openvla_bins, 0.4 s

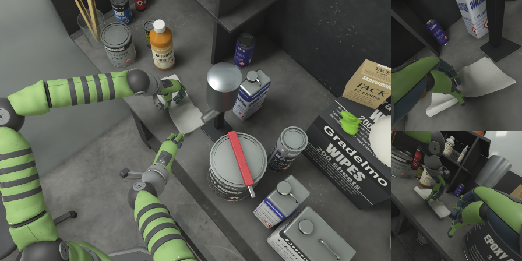R -72 69 1110, 15 2 99, 41 -91 -5, 36, tips 15 15 146, 23 66 144, 6 67 144. L -93 -99 1286, -5 41 91, -80 53 -29, 35, tips 15 -17 147, 23 -67 144, 6 -67 143. Camera 1182, 0 -39 -92

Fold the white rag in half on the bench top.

134 83 178 99 141 188 79 128 128 128 128 128 128 128 128 128 109 101 126 126 126 129 75 128 128 128 128 128 128 128 128 128
